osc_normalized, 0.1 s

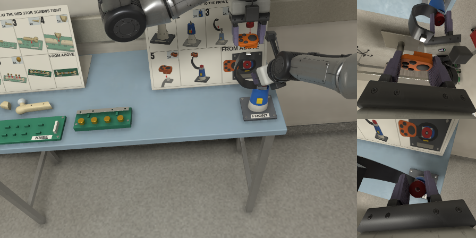R 142 -99 946, 59 26 -76, 40 -92 0, 31. L 135 -42 1099, -34 -1 -94, 3 -100 0, 55. Camera -539 96 1637, 61 7 -79, 1 -100 -8

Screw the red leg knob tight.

[-0.001, -0.002, 0.003, -0.001, -0.001, -0.018, 0.99, 0.000, 0.000, 0.000, 0.000, 0.000, 0.000, 0.05]
